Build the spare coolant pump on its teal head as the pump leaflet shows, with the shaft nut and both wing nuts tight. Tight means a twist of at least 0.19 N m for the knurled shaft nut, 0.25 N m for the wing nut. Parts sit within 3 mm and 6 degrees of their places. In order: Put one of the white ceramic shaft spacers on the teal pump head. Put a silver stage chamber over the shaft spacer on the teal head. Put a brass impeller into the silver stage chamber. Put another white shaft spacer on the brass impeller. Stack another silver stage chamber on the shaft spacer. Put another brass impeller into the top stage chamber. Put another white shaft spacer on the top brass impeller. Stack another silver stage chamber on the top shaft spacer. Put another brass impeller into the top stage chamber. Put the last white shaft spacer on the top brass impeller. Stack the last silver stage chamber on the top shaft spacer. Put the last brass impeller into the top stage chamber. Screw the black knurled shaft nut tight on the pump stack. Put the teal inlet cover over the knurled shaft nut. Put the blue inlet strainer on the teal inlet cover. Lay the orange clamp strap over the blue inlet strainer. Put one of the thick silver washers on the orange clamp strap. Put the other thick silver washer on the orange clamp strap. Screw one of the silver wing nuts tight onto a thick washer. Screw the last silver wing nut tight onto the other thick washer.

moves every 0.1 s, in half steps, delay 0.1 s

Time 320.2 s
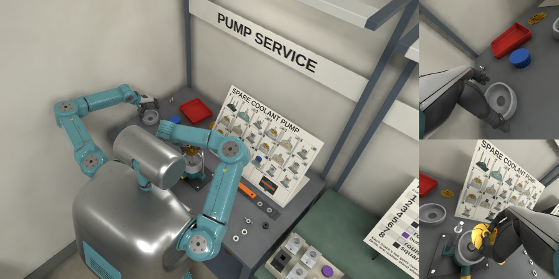C550 R488769463495599514596501526008t518531607i519561608m506545562e526708411 L429798547500600500439500420096t515512623i524395624m506394625e360738481

R504508499502500506500
R504514499e514520504
R503520500e513526507
R502524499e510530510
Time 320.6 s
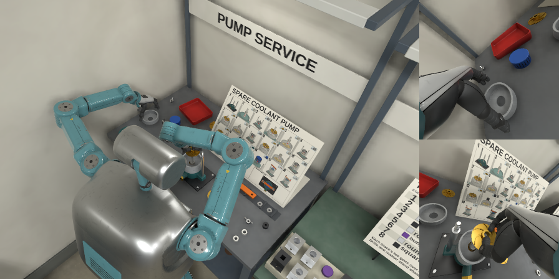C550 R489771462491598515596504526008t518531607i518561608m506545562e529710410 L429798547500600500439500420096t515512623i524395624m506394625e360738481

R502526499
R500524500
R502532499500500500500e506528508
R504544502e510546513
